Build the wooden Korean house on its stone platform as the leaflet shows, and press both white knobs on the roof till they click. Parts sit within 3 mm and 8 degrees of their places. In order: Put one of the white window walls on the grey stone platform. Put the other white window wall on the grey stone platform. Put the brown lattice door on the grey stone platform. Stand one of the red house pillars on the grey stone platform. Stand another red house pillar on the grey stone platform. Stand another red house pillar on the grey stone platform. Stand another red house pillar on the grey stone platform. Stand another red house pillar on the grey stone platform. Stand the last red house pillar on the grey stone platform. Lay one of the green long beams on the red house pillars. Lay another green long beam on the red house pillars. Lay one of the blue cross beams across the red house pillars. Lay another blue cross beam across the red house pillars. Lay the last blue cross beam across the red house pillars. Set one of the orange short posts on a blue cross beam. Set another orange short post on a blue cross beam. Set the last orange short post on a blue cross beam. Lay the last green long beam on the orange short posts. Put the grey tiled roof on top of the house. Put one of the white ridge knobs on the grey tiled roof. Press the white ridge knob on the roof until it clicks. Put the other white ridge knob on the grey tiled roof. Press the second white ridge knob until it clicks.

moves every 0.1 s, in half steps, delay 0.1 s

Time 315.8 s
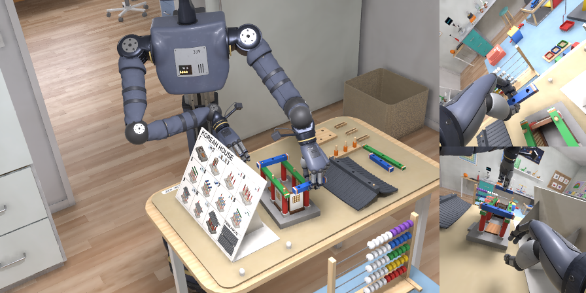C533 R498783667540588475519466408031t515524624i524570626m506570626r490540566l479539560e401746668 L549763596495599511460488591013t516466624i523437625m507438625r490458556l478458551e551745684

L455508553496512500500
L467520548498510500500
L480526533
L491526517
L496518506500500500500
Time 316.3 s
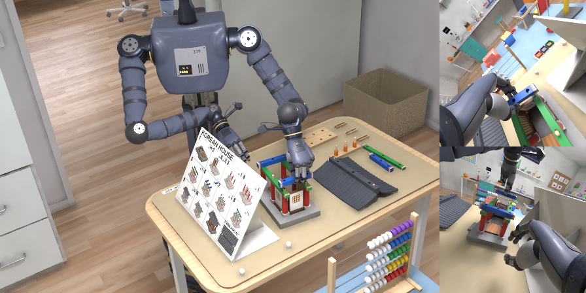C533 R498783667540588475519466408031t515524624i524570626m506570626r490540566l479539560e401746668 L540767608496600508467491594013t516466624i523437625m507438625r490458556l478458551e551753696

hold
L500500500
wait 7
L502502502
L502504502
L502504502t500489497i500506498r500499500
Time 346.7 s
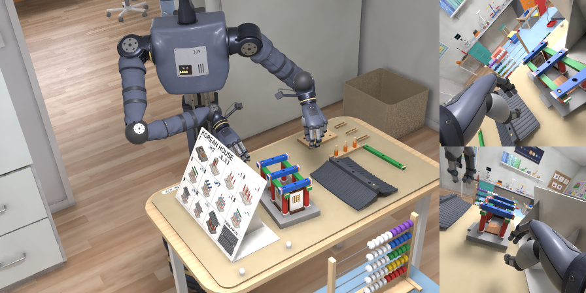C533 R498783667540588475519466408031t515524624i524570626m506570626r490540566l479539560e401746668 L561762655499600500473500596031t515476624i524430625m506430626r490459566l478460559e565750748

L562514564500508500500
L560512564500508498500
L560510564500508498500
L560510562502508500500
L562514562502510500500
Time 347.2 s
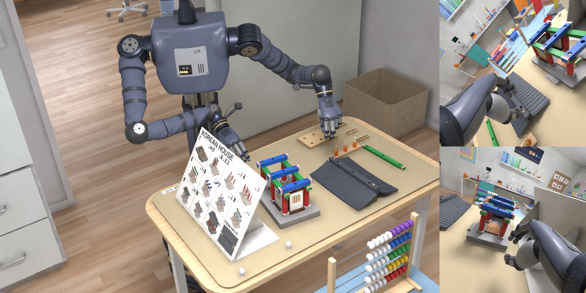C533 R498783667540588475519466408031t515524624i524570626m506570626r490540566l479539560e401746668 L578765673500600500481500598031t515476624i524430625m506430626r490459566l478460559e559747767

L562516562500510500500
L562516562500508500500
L562516562500508500500
L564520562500508500500
L564526562500508500500
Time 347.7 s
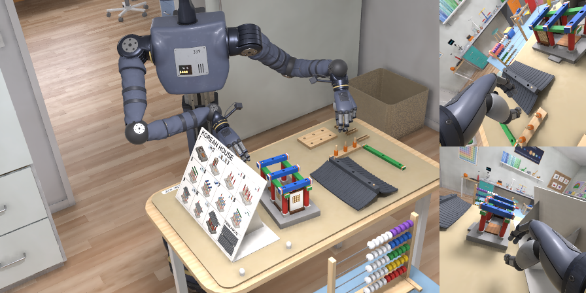C533 R498783667540588475519466408031t515524624i524570626m506570626r490540566l479539560e401746668 L595769690499600500490500599031t515476624i524430625m506430626r490459566l478460559e555744777

L560532558502510500500
L558540556502510498500
L556542552500508498500
L541534541500506500500
L526524526500506500500
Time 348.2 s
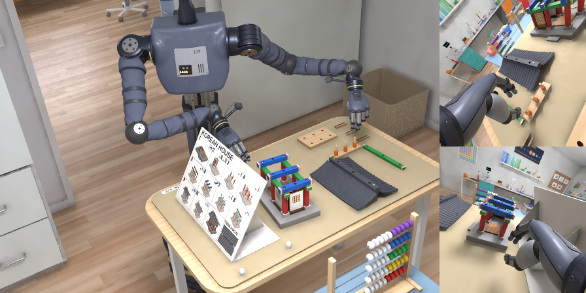C533 R498783667540588475519466408031t515524624i524570626m506570626r490540566l479539560e401746668 L612780706499600500498500600031t515476624i524430625m506430626r490459566l478460559e555741779

L513512511
hold
hold
hold
hold
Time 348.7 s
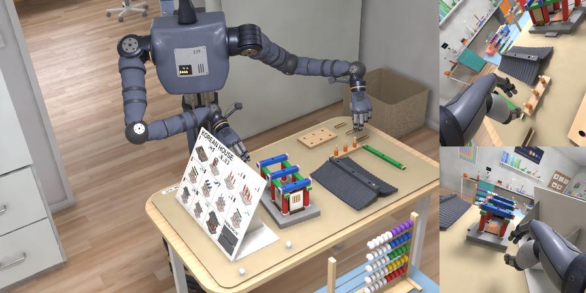C533 R498783667540588475519466408031t515524624i524570626m506570626r490540566l479539560e401746668 L613781707499600500500500600031t515476624i524430625m506430626r490459566l478460559e555741779

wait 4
L502520500t500499500m500502499
L504542498t501494499i499502500m500504498r500500499l501500499
L502562498t500498500i499500500m500502499r500501500l501500500
L502568500t501494499i500502500m500503499r500500498l500500499
L500556500t500503501i501500501m500499501r500500501l500501501
